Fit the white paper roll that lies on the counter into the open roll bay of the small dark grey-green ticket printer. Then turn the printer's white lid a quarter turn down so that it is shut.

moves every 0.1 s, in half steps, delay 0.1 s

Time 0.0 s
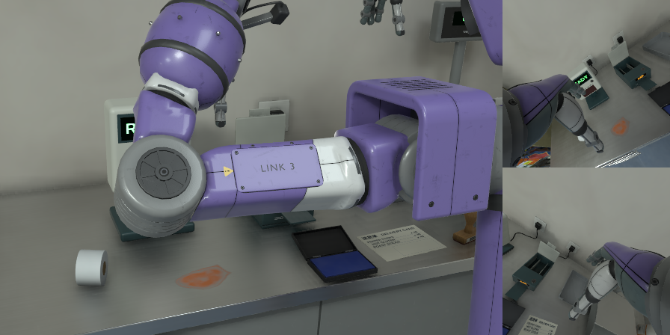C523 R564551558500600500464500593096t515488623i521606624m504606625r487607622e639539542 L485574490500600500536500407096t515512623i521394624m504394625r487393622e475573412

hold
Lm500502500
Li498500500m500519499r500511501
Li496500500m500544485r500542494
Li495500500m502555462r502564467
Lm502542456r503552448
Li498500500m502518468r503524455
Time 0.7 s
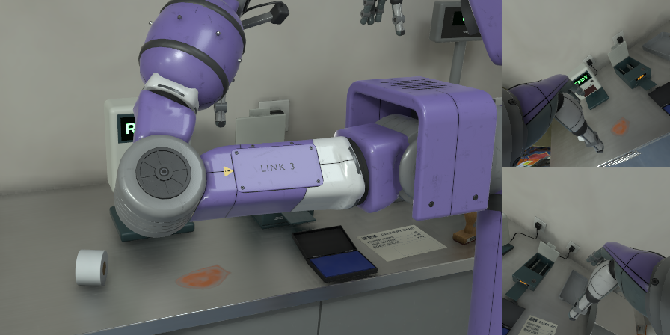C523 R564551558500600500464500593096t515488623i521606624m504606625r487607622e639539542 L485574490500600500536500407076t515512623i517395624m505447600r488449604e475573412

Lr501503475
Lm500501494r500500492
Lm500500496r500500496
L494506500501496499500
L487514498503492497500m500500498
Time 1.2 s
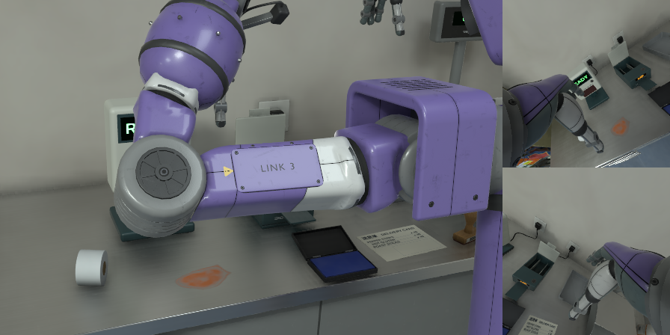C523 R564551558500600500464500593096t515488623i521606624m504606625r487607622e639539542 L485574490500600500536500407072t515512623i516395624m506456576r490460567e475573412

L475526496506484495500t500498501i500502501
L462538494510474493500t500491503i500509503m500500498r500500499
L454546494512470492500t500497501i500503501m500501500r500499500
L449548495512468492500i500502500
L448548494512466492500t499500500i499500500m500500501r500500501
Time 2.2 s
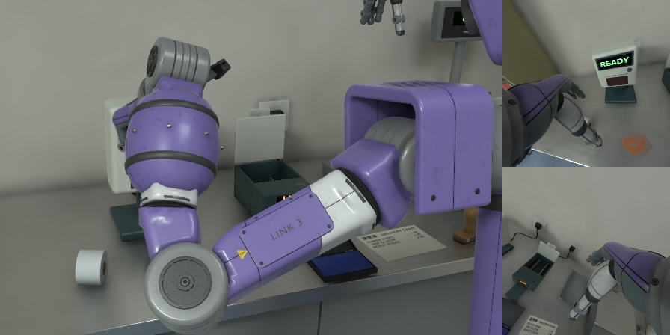C523 R564551558500600500464500593096t515488623i521606624m504606625r487607622e639539542 L463595488509597522576507436060t515504625i515402626m506456574r490460566e484604409

L452552493512466492500t500484502i500515502m500500497r500499498
L452550493513466493500t500499500i500499500m500501500r499500500
L451552491514466492500t500494500i500506500m500501499r500500499
L451554491513466491500t500508498i500491498m500500502r500500501
L451552494512466492500t500502499i500500499e524528497
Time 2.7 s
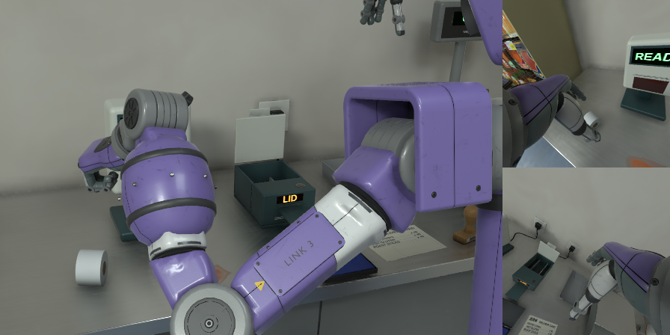C523 R564551558500600500464500593096t515488623i521606624m504606625r487607622e639539542 L450609486508593536593507464050t515498626i515409627m506457573r490460565e492616407

L451552494512466492500t500501499i500498499r500500501e521526499
L458548493512470492500
L465540494510474493500t500497499i500502499
L472530496507480496500t500496500i500503500
L480520499506486497500i500503500
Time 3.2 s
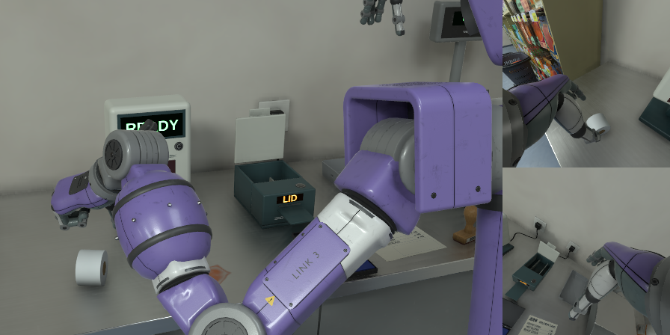C523 R564551558500600500464500593096t515488623i521606624m504606625r487607622e639539542 L437623484503588548600501494049t515497624i515410625m506456575r490460566e497623408

L490510501t500489500i500510500m500500497r500500498
L497504500t499500500i500499500m501500500r500501500
Lt500496500i500504500m500500499r500500499
Lt500505500i500496500m500500501r500500501
L500500500500498500500
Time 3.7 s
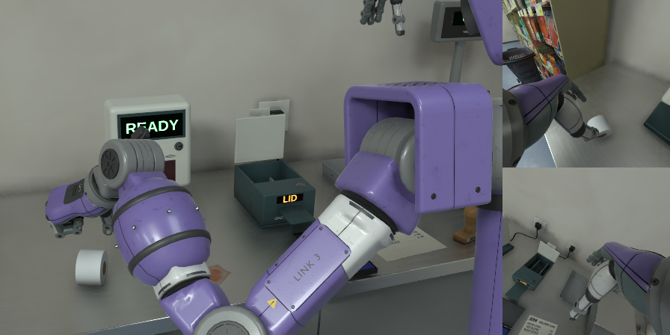C523 R564551558500600500464500593096t515488623i521606624m504606625r487607622e639539542 L435625484501587550600500498041t515491625i515415626m506456573r490460565e498624409

L500506503m500500501
L500518506t500501500
L501538510t500499500i500501500
L505558514t500494500i500505500m500500499r500500499
L504564516t500498500i500502500m500501500r499500500
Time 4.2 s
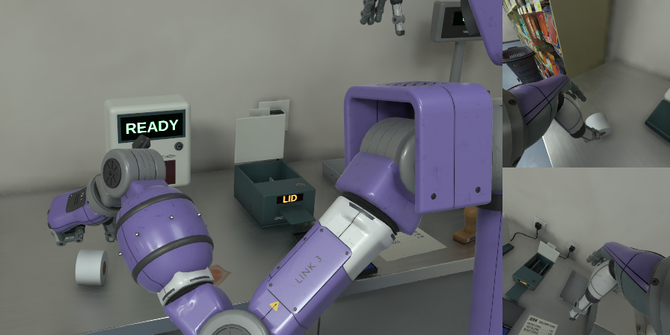C523 R564551558500600500464500593096t515488623i521606624m504606625r487607622e639539542 L435631486501587550600500499045t515494625i515413626m506456574r490460566e500626409

L502560514t500496500i500504500m500501500r500500501
L500544511t500497500i500504500m500500501r500500501
L500530508t500496500
L500518506t500492500i500508500
Lt500490500i500512500
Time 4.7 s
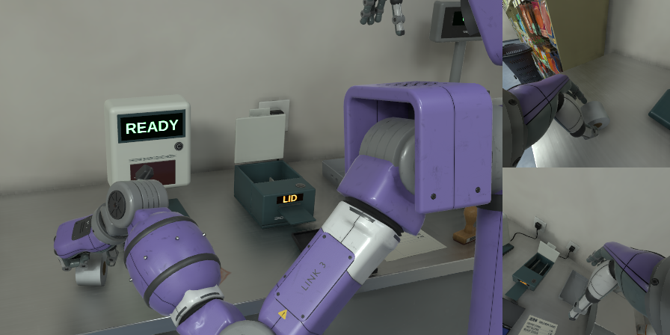C523 R564551558500600500464500593096t515488623i521606624m504606625r487607622e639539542 L435642489501587550600500499036t515489625i515419626m506457575r490460567e504630410

L500502500t500490500i500512500
Lt500490500i500506500
Lt500499499i500504499m500500499r500500499
Lt501494498i501510497m500500497r500500498
Lt501489497i502515496r500500497
Lt501486498m500500497r500500497
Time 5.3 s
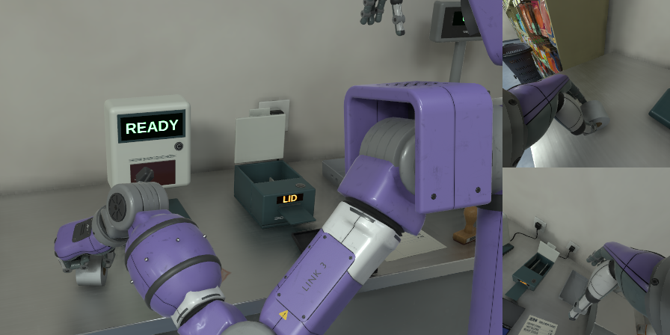C523 R564551558500600500464500593096t515488623i521606624m504606625r487607622e639539542 L436644489501587550600500499024t515482624i515428625m506456574r490460566e505631411

Lt501484497i501513497m500500497r500500497
L500490500m500500497r500500497
L500478500m500500497r500500497
L506458503500504500500m500500497r500500497
L511440506497508500500
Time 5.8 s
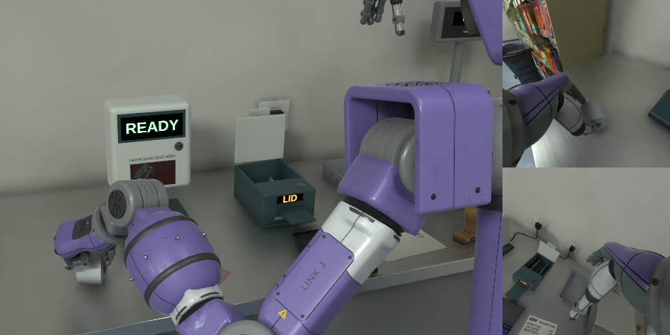C523 R564551558500600500464500593096t515488623i521606624m504606625r487607622e639539542 L435642489501587550600500499023t515481624i515429625m506456569r490460561e504630411

L514434509496512501500i502514497m500500497r500499497e466468499
L517444512496514501500e468468497
L515458510497514500500m500500497r500499498
L511472509497510500500
L508482506499506499500m500499498r500499499
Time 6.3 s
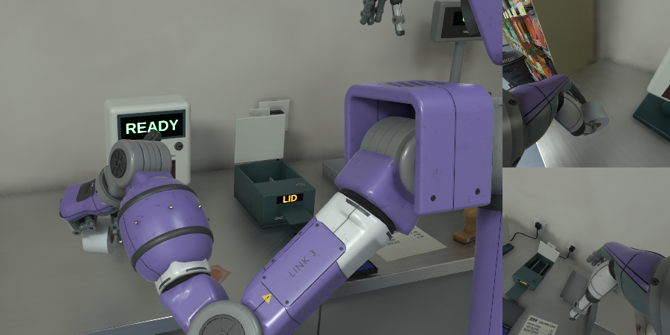C523 R564551558500600500464500593096t515488623i521606624m504606625r487607622e639539542 L439627492505588547599500489023t515481624i515429625m506456565r490459557e497623411

hold
hold
L500500500500502500500
L507498504499506501500
L515494510497512503500
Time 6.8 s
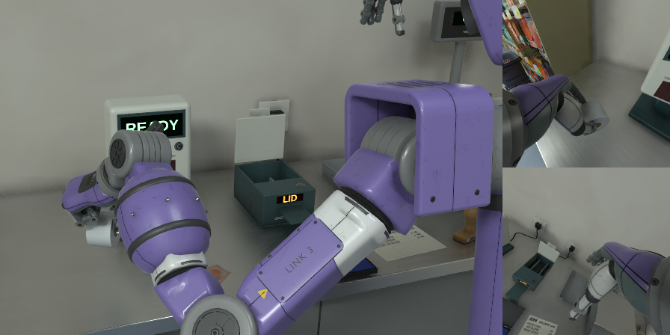C523 R564551558500600500464500593096t515488623i521606624m504606625r487607622e639539542 L441625492507588546599500485024t515481624i515429625m506455563r490458556e495622411

L528490521494522503500
L537488528493530504500
L543488531491534505500
L547490533490536507500
L547490533490536507500
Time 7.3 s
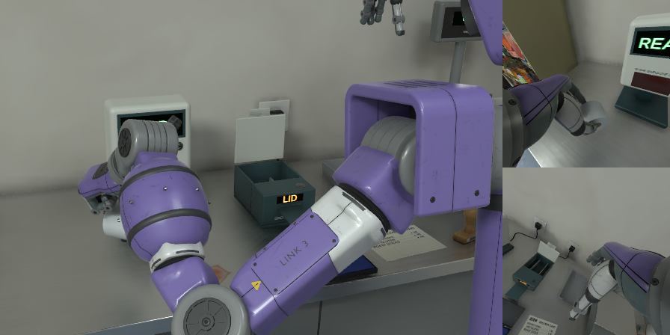C523 R564551558500600500464500593096t515488623i521606624m504606625r487607622e639539542 L449623498513591539593502464024t515481624i515429625m506455563r490458556e492619411

L548490534493538507500
L547490533493538507500
L544490533493536507500
L544490533494536508500
L545490534494538508500
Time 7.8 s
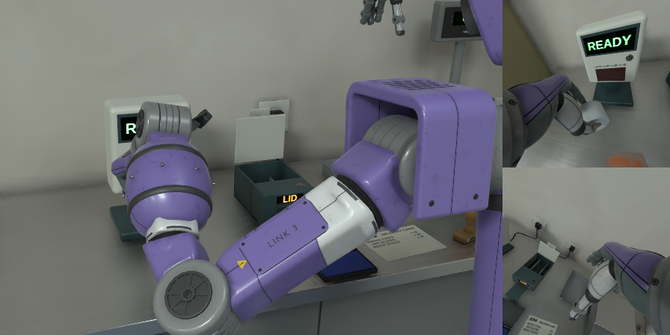C523 R564551558500600500464500593096t515488623i521606624m504606625r487607622e639539542 L460621506517595526578503438024t515481624i515429625m506455563r490458556e487612414

L547490536495538510500
L547492536495536510500
L547494536497536508500
L545494537497536508500
L547494538497536511500
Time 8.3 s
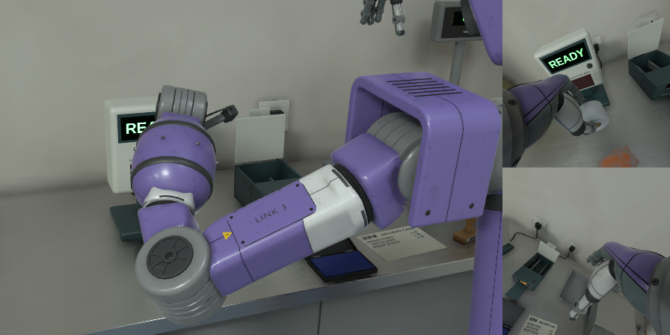C523 R564551558500600500464500593096t515488623i521606624m504606625r487607622e639539542 L474619516515598514549505413024t515481624i515429625m506455563r490458556e481605419

L547494536497536511500t500486498r500499499
L547496536498536510500
L545496537498536510500
L544496538498536510500
L542496540500536511500
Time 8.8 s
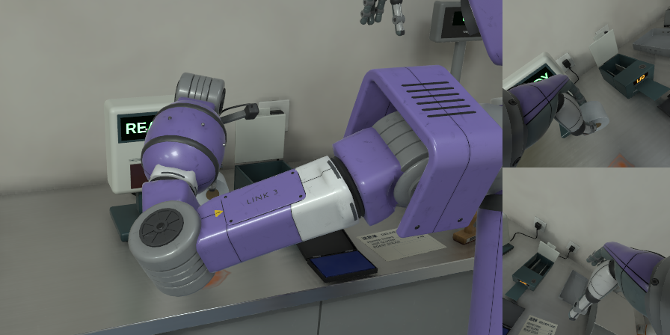C523 R564551558500600500464500593096t515488623i521606624m504606625r487607622e639539542 L486618525508599506517505402024t514481624i515429625m506455563r490457555e478602431

L541496538501536510500
L540496540501536510500
L538498541501536510500
L538500544502536511500
L537502545504536510500
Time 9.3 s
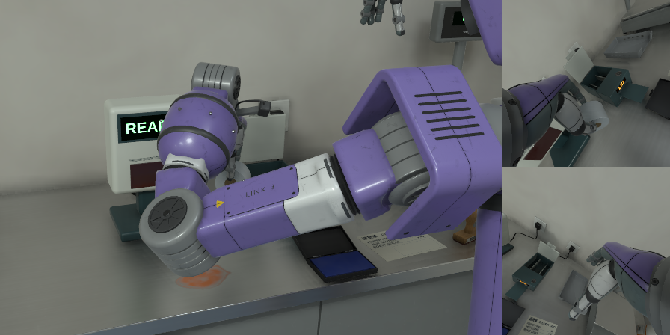C523 R564551558500600500464500593096t515488623i521606624m504606625r487607622e639539542 L496617536500600505482505402024t514481624i515429625m506455563r490457555e479605446

L532502546504534510500
L529500546505534509500
L527500546507536510500
L525500548507536510500
L522500547507534510500
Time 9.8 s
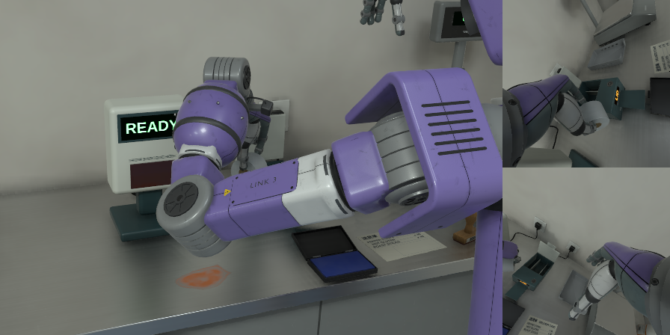C523 R564551558500600500464500593096t515488623i521606624m504606625r487607622e639539542 L505618549493599510450505414024t514481624i515429625m506455563r490457555e484606461

L521502549508534509500
L519506550508534509500
L518506552507534507500
L517504550508534509500
L518504552508536509500
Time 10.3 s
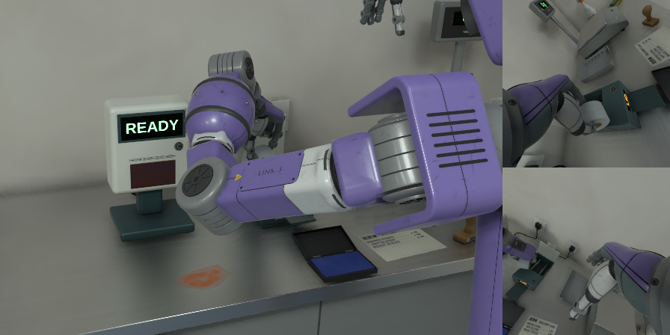C523 R564551558500600500464500593096t515488623i521606624m504606625r487607622e639539542 L510619563489598518425504434024t514481624i515429625m506455563r490457555e490604475

L519504550508534509500
L517504542505528509500
L514502533504524507500
L509500524504518504500
L505500514503512503500
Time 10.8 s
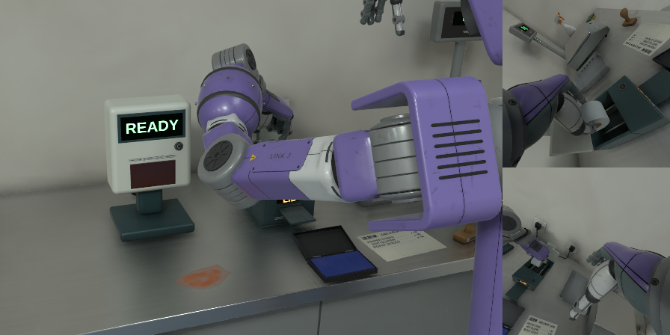C523 R564551559500600500464500593096t515488623i521606624m504606625r487607622e639539542 L514620575489596527409501459024t514481624i515429625m506455563r490457555e497599488

L503500506
L501500501501500501500
hold
L499500499t502485497
hold
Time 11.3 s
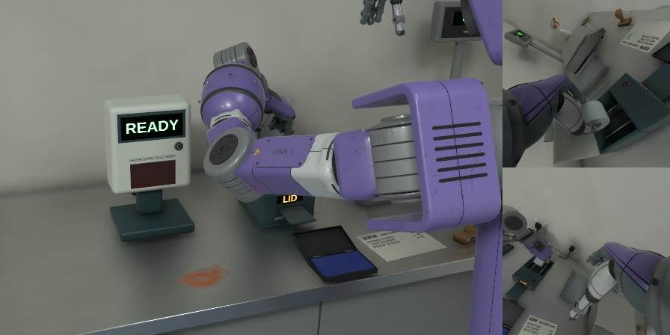C523 R564551558500600500464500593096t515488623i521606624m504606625r487607622e639539542 L515620578489595529407500464024t514481624i515429625m506455563r490457555e499598490

hold
L501518499
L501538499500498500500
L501558499
L503566500500498500500
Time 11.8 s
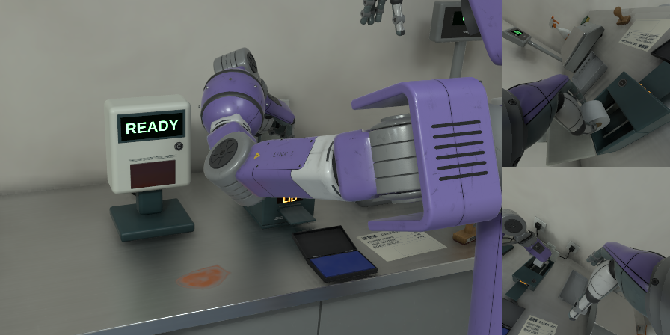C523 R564551558500600500464500593096t515488623i521606624m504606625r487607622e639539542 L515623577488595529407500464024t515481624i515429625m506455563r490457555e499600489

L503564500
L503552500
L500540500
L500530500
L500516500
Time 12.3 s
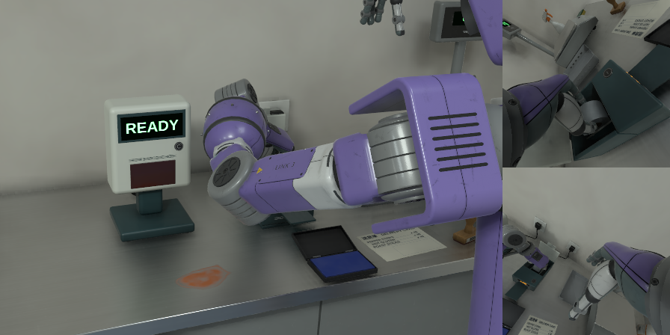C523 R564551558500600500464500593096t515488623i521606624m504606625r487607622e639539542 L515639577488595529407500463024t515481624i515429625m506455563r490457555e501607486

hold
hold
L500502500t500489498i501511498
Lt500496500i500504500
Lt500501500i500499500
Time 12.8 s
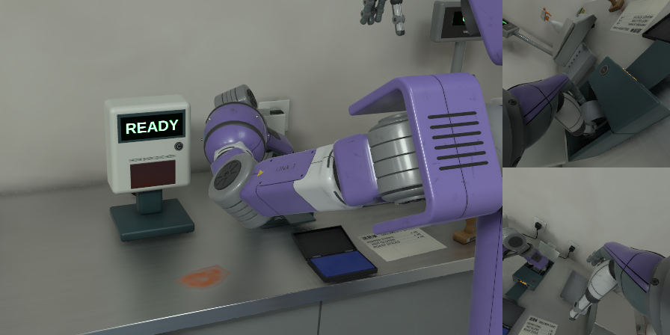C523 R564551558500600500464500593096t515488623i521606624m504606625r487607622e639539542 L515641577488595529407500463024t515481624i515429625m506455563r490457555e501607486

L500502500t500501500
Lt500502500i500498500
L500496500t500502500i500498500
L500480500t500505500i500493500m500500502r500501502
L499462499m500501506r500501505
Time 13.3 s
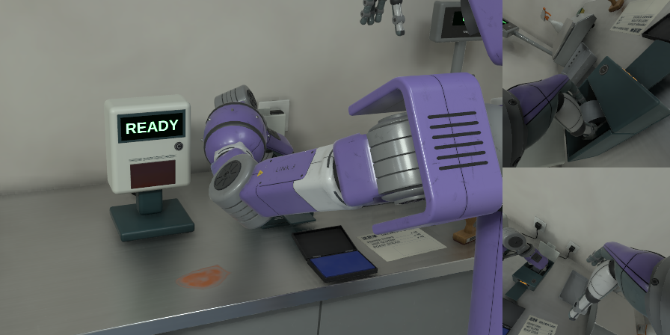C523 R564551558500600500464500593096t515488623i521606624m504606625r487607622e639539542 L515641577488595529407500463027t514483624i514427625m506455563r490457555e501607486

L500436497500498500500t501502500r500501505
L500414500501494499500t501495500i501504500m500501509r500502509
L500400500504488496500i501504500
L497396500504482493500t500491499i501508499m500500502r500501503
L496394501506478492500t500496500i500503500m500500502r500500501
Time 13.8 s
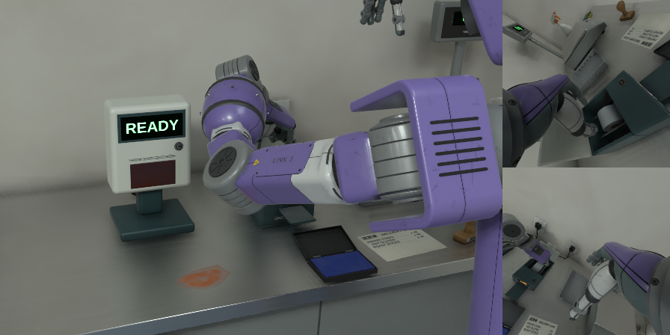C523 R564551558500600500464500593096t515488623i521606624m504606625r487607622e639539542 L515623577488595530409501458028t515483624i515424625m506457573r490460565e498601487

L494396505507474493500t500494500i500507500
L486416532507474493500t500491500i500510500
L475436564509474492500t500497500i500504500
L469466587507478493500t500496500i500504500
L467494594506482495500t500497500i500504500
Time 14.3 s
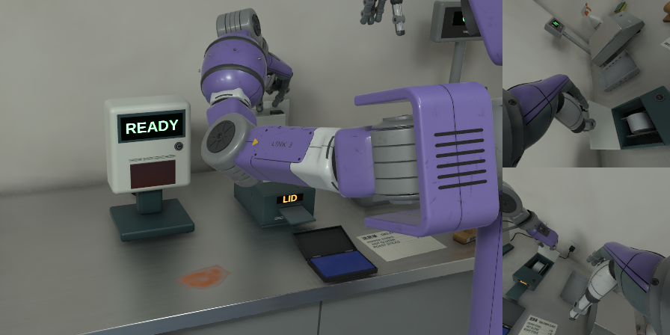C523 R564551558500600500464500593096t515488623i521606624m504606625r487607622e639539542 L512598584487594533422511439013t515473624i516434625m506457574r490460566e498590492

L473526574506486497500i500504500
L486552538504490499500t500496500i500505500
L500550489503494500500t500496500i500504500
L517534448t499496500i500505500e458568449
L527522423t500496500i501505500
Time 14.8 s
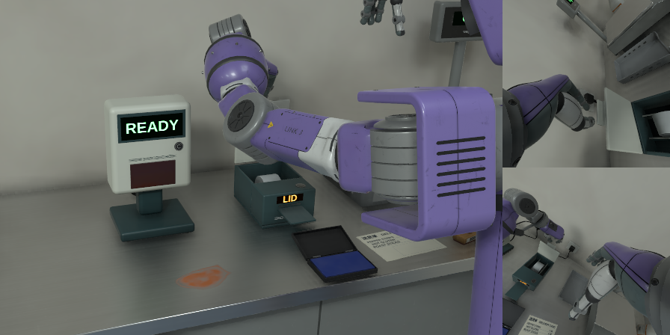C523 R564551559500600500464500593096t515488623i521606624m504606625r487607622e639539542 L507604597487593534430516431006t515469624i516439625m506457575r490460566e505588498

L531518416t500496500i500503500
L531528419t501500500i500501500
L530540426t501495499i501505499m500500499
L523548440t501491497i502510496m500500497r500500497
L519552450t501487496i502513495
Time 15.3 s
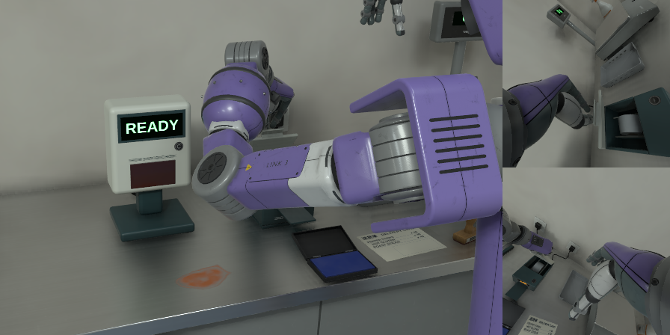C523 R564551558500600500464500593096t515488623i521606624m504606625r487607622e639539542 L515611577486592535430516431000t515465624i516444625m506457574r490460566e494604481

L516554458t501491497i501508497m500500497r500500497
L511552468m500500497r500500497
L508550476t500503502i499494502m500500503r500500503
L506544483
L503534489m500500502
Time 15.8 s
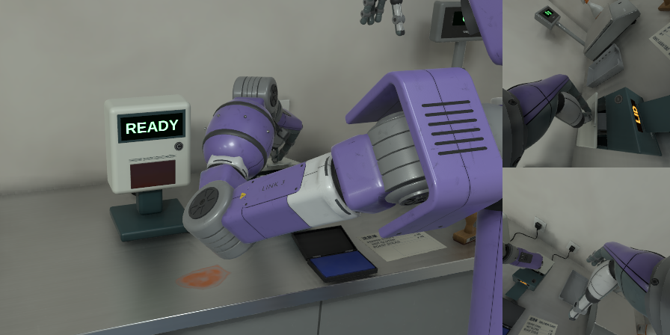C523 R564551558500600500464500593096t515488623i521606624m504606625r487607622e639539542 L519625567486593535430516431000t515460623i517448624m506457571r490460562e492613469

L503526492m500499501
L502514496
hold
hold
Lt503502500
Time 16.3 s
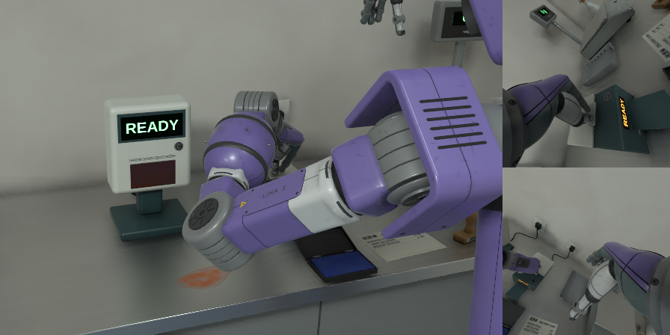C523 R564551558500600500464500593096t515488623i521606624m504606625r487607622e639539542 L519629565486593535430516431000t513461624i516443626m506456574r490460566e492615466

L500504500t504504500i500498500
L500496500t504505500
L503484497t505506501i500498500
L504466496t503511501i499494500
L503452492t499504500i499497500
L505448485t498506500i499492500
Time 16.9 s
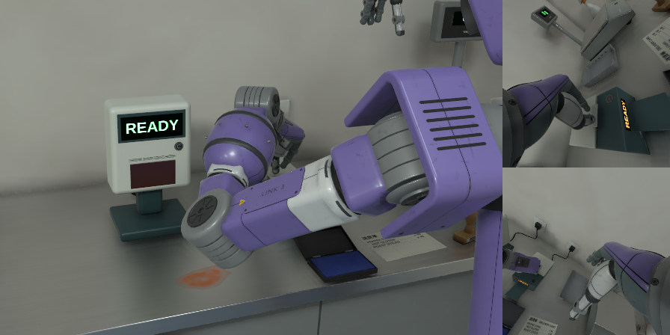C523 R564551558500600500464500593096t515488623i521606624m504606625r487607622e639539542 L520626564486593535430516431005t517468624i516441625m506456574r490460566e491614467

L508446479t498500500i500497500
L509450475t499505500i500493500
L511450474t500501500i500498500
L511454474t500507500i500493500
L508456476t500502500i500498500
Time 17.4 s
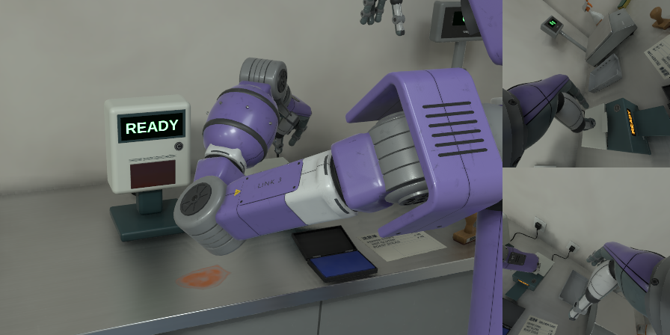C523 R564551558500600500464500593096t515488623i521606624m504606625r487607622e639539542 L522614559486593535430516431014t515473624i515433625m506456574r490460566e489609468

L506466480t500507500i500493500
L505478487t500510500i500490500
Lt500513500i500487500
L500498500
L500500500
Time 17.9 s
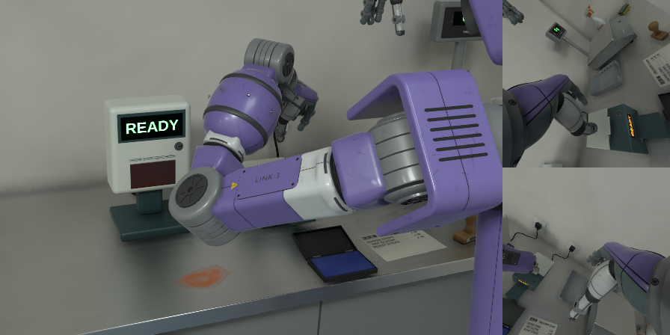C523 R564551558500600500464500593096t515488623i521606624m504606625r487607622e639539542 L524604554486593535430516431032t515485625i515421626m506456574r490460566e487606468

hold
hold
hold
hold
hold
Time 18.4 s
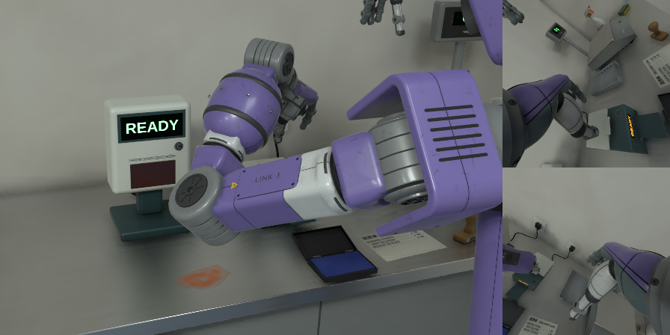C523 R564551558500600500464500593096t515488623i521606624m504606625r487607622e639539542 L524604554486593535430516431039t515490624i515417626m506456574r490460566e487606468

hold
hold
hold
hold
hold
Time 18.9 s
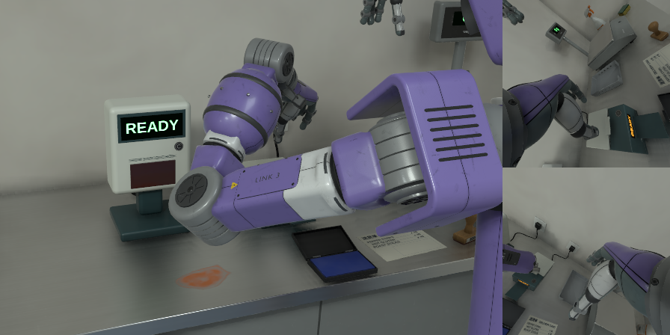C523 R564551558500600500464500593096t515488623i521606624m504606625r487607622e639539542 L524604554486593535430516431039t515490624i515417626m506456574r490460566e487606468

done
